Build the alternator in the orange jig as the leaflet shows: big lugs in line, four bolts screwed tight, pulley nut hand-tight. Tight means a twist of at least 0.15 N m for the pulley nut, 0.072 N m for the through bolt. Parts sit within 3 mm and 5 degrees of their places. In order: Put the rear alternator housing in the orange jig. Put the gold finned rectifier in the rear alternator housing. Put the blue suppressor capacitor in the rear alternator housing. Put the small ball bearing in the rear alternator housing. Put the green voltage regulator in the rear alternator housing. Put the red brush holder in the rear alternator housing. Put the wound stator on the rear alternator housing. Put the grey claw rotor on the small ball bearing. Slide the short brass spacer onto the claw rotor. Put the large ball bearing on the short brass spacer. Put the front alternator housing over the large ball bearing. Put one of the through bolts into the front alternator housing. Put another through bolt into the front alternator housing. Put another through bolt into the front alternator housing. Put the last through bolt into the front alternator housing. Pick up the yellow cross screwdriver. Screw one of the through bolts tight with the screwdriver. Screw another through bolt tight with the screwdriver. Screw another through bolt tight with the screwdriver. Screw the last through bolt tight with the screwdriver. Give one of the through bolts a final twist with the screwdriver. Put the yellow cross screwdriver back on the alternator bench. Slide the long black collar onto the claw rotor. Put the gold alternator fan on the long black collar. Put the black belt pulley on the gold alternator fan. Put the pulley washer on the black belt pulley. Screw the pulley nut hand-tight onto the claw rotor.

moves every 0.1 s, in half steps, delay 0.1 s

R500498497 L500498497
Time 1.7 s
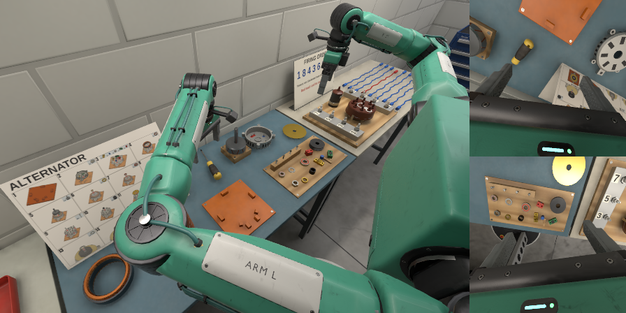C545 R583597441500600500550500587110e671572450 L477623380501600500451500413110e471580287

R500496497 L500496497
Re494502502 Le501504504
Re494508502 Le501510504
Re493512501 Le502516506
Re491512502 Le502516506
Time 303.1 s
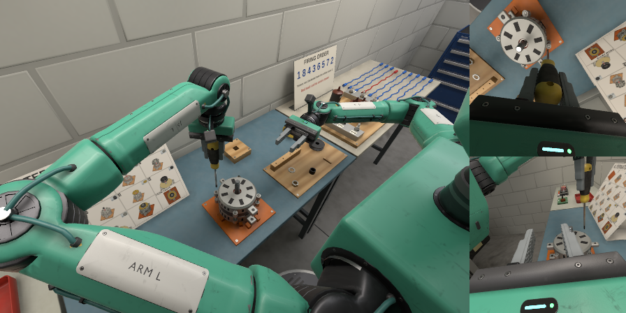C545 R537616378432505427426500568043e668614422 L486612362500600501400500491031e437563284

L515498510500386500500e512478519
L515498510500384500500e514474517
L515500510501382501500e515472516
L517498509503384500500e517470514
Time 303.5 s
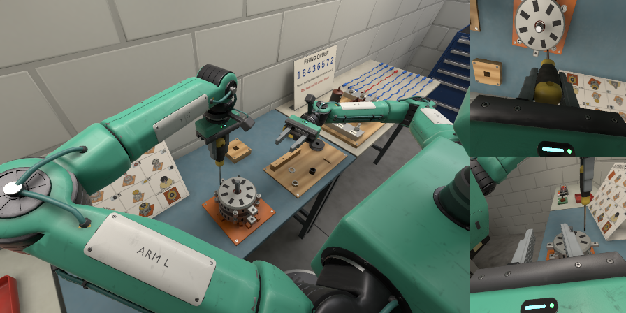C545 R537616378432505427426500568043e668614422 L489613365499600500433499426031e439559287

L517498509503384500500e517472514
L515498510501384501500e519472517
L515498510501384501500e522470517
L515496510501384501500e521468516
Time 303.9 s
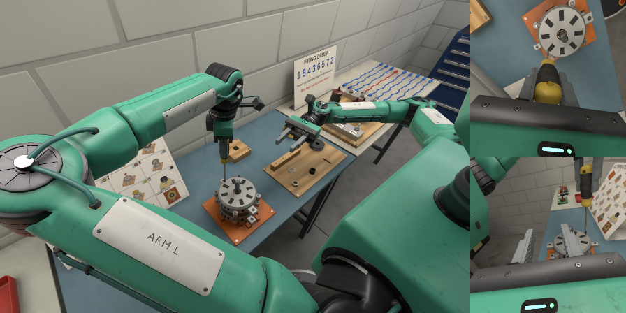C545 R537616378432505427426500568043e668614422 L493613368499600499523500403031e444550291

L517496509503384500500e522468515
L517498509503384500500e524468513
L515498510500382500500e525468515
L515498510500384500500e528466515
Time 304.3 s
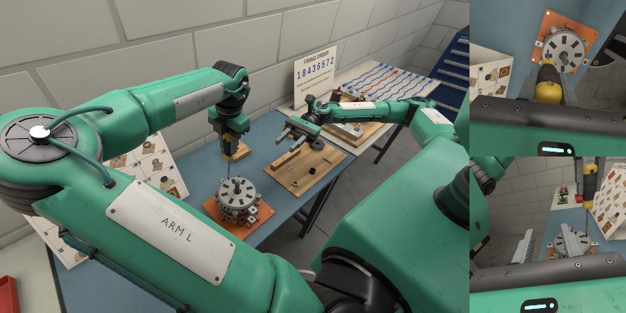C545 R537616378432505427426500568043e668614422 L496613370499600499583500445031e448545292

L515498510501386501500e529464513
L515498510501384501500e532462513
L518496510501384501500e535460513
L518498510501384501500e539460512
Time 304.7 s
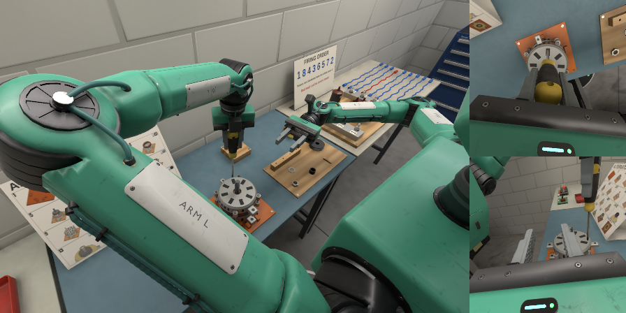C545 R537616378432505427426500568043e668614422 L499613373501600498596500527031e454537295

L515498510501384501500e542460512
L515498510501382501500e545460512
L515504510501384501500e548460515
L515508510501392501500e549464517
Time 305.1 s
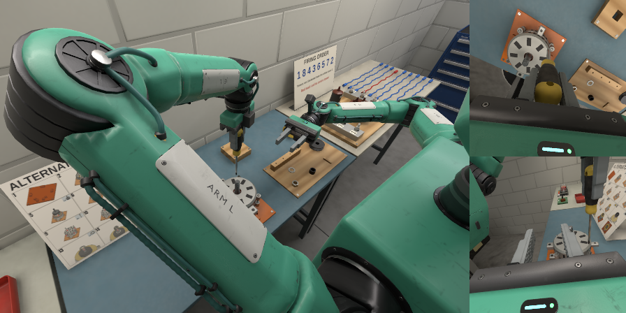C545 R537616378432505427426500568043e668614422 L503613376501600499542500591031e464527297

L508506506503432500500e534478512
L503502500501476499500
L499498496500496500500
hold
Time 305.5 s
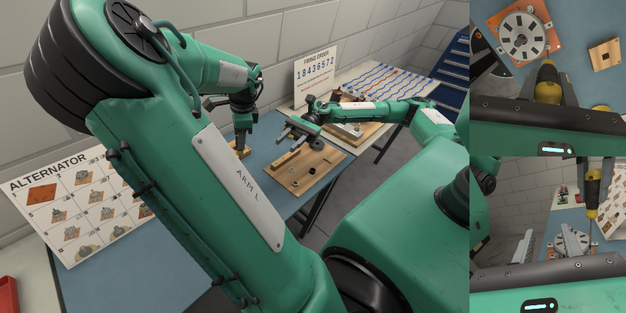C545 R538616378432505427426500568043e668614422 L505614378501600501491500600031e471522299

L500498497500500500500
L500500497
L500508497
L500514497
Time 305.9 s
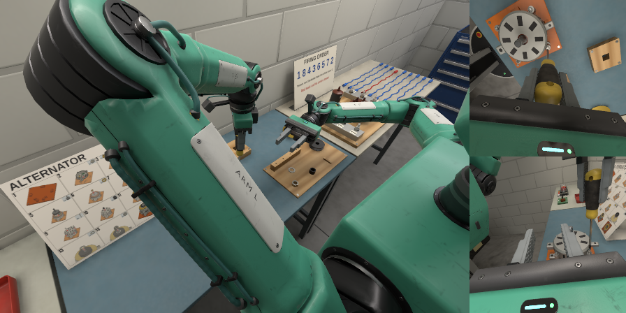C545 R538616378432505427426500568043e668614422 L505614378501600500491500600031e471522299

L500516497
L499512496500506500500
L499506496500534500500
L499504496499564499500
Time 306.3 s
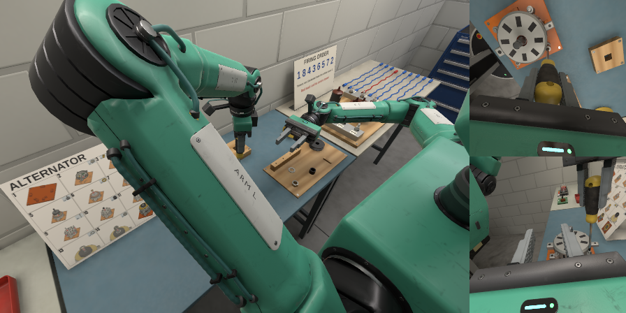C545 R538616378432505427426500568043e668614422 L505617378501600500496500600031e470523300

L499506496499578499500
L499506496499582499500
L499506496499582499500
L499506496499582499500
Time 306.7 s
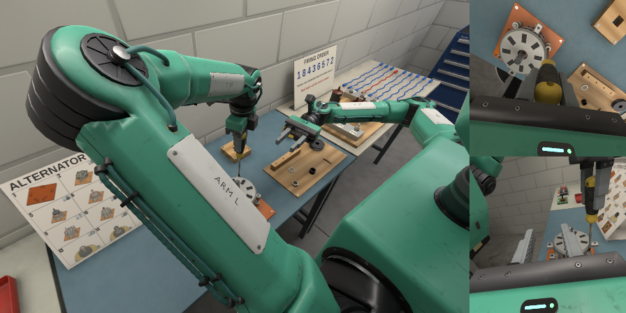C545 R538616378432505427426500568043e668614422 L505617378501600499556500583031e463531301

L499506496499582499500e476532507
L499506496499582499500
L499506496499582499500
L499508496499584499500
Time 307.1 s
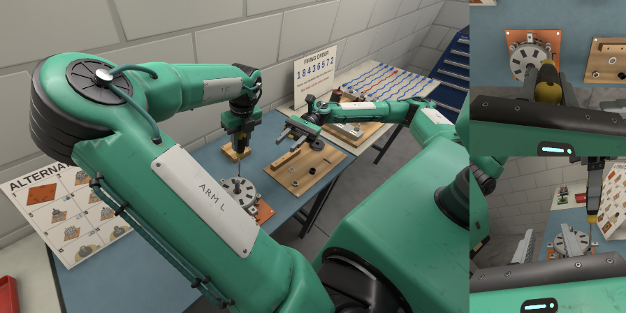C545 R538616378432505427426500568043e668614422 L505617378500600499590500544031e459535302

L499508496499594499500e479534509
L499508496499606499500e479536507
L499506496499612499500e479538507
L499504496499612499500
